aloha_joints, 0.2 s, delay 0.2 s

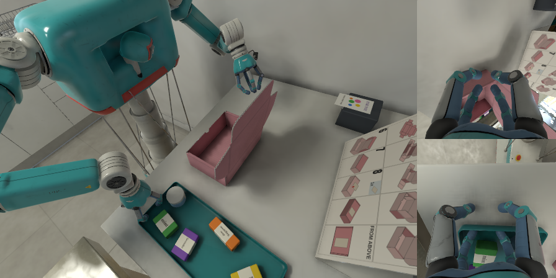R joints 51 68 -76 115 69 -70 16, 365 -311 17, -1 0 -100, 70 71 0, 57, tips 0 -35 123, 35 0 123, 0 35 123, -34 0 122. L joints 19 36 -19 130 33 -92 -92, 444 228 136, 55 -20 -81, 65 72 26, 26, tips 0 20 123, 20 0 123, 0 -20 123, -20 0 123. Torso joints 498. Base. Camera 720 -349 605, -45 47 -76, 80 59 -11
[0.336, 0.625, -0.334, 2.262, 0.575, -1.611, -1.599, 0.21, 0.000, 0.020, 0.123, 0.020, 0.000, 0.123, 0.000, -0.020, 0.123, -0.020, 0.000, 0.123, 0.893, 1.180, -1.324, 2.013, 1.206, -1.221, 0.282, 0.45, 0.000, -0.035, 0.123, 0.035, 0.000, 0.123, 0.000, 0.035, 0.123, -0.034, 0.000, 0.122, 0.498, 0.000, 0.000, 0.000]

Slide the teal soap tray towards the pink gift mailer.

[0.336, 0.625, -0.334, 2.263, 0.575, -1.611, -1.599, 0.21, 0.000, 0.019, 0.123, 0.020, 0.000, 0.123, 0.000, -0.020, 0.123, -0.020, 0.000, 0.123, 0.836, 1.247, -1.335, 2.167, 1.132, -1.219, 0.375, 0.43, 0.000, -0.035, 0.123, 0.035, 0.000, 0.123, 0.000, 0.032, 0.122, -0.035, 0.000, 0.123, 0.498, 0.000, 0.000, 0.000]
